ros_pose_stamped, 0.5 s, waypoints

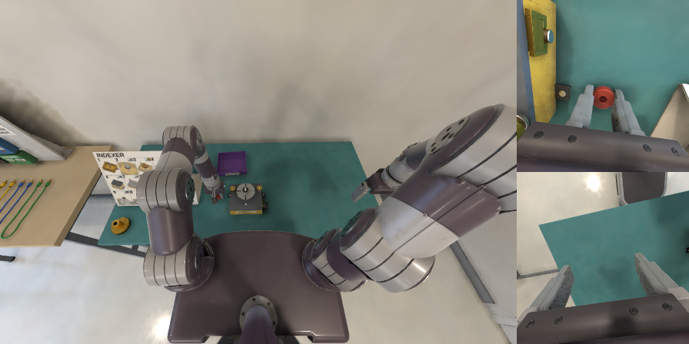R 267 -392 305, 0 0 -100, 0 100 0, 94. L 407 212 15, 0 0 -100, -3 100 0, 30. Base. Head 0 57. Camera 12 -1 861, 54 0 -84, 0 -100 0
right_pose: {position: {x: 0.2665, y: -0.3922, z: 0.3050}, orientation: {x: 0.000, y: 1.000, z: 0.001, w: 0.002}}
right_gripper: {position: 0.0940}
left_pose: {position: {x: 0.4073, y: 0.2123, z: 0.0146}, orientation: {x: 0.014, y: -1.000, z: -0.001, w: 0.001}}
left_gripper: {position: 0.0300}
base: {forward: 0.0000, left: 0.0000, turn_left: 0.000}
head: {pan: -0.002, tilt: 0.995}

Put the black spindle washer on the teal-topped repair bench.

right_pose: {position: {x: 0.2665, y: -0.3922, z: 0.3051}, orientation: {x: 0.000, y: 1.000, z: 0.001, w: 0.002}}
left_pose: {position: {x: 0.4066, y: 0.2123, z: 0.0160}, orientation: {x: 0.014, y: -1.000, z: -0.001, w: 0.002}}
left_gripper: {position: 0.0460}
base: {forward: 0.0001, left: -0.0002, turn_left: 0.000}
